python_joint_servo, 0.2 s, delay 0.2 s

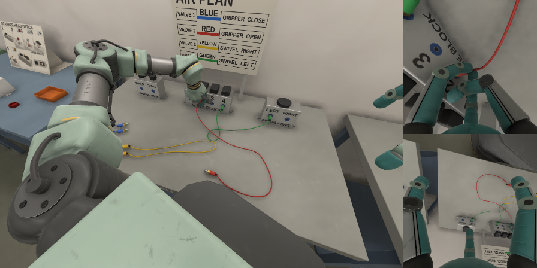R joints 123 30 -77 105 -106 139 122, 364 -120 385, 0 0 -100, 0 100 0, 142, tips 0 -82 147, 71 41 147, -71 41 147. L joints 101 60 -114 95 -124 74 -144, 568 420 61, 32 10 -94, -90 -28 -34, 14, tips 0 -28 102, 8 1 143, -9 2 146. Torso joints 307. Base. Head 36 49. Camera 87 47 538, 52 39 -76, 59 -80 0
right.servo_j([2.146, 0.530, -1.339, 1.840, -1.850, 2.431, 2.122])
right.gripper.move(0.142)
right.move_thumb(0.000, -0.082, 0.147)
right.move_index(0.071, 0.041, 0.147)
right.move_middle(-0.071, 0.041, 0.147)
left.servo_j([1.754, 1.040, -1.990, 1.651, -2.156, 1.291, -2.505])
left.gripper.move(0.014)
left.move_thumb(0.000, -0.028, 0.102)
left.move_index(0.008, 0.001, 0.143)
left.move_middle(-0.009, 0.002, 0.146)
torso.move(0.307)
base.move(0.000, 0.000, 0.000)
head.move(0.637, 0.860)

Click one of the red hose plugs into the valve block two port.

right.servo_j([2.148, 0.531, -1.336, 1.844, -1.849, 2.432, 2.126])
left.servo_j([1.760, 1.058, -1.994, 1.699, -2.181, 1.298, -2.474])
left.move_thumb(0.000, -0.028, 0.101)
left.move_index(-0.010, -0.009, 0.140)
left.move_middle(0.004, 0.001, 0.140)
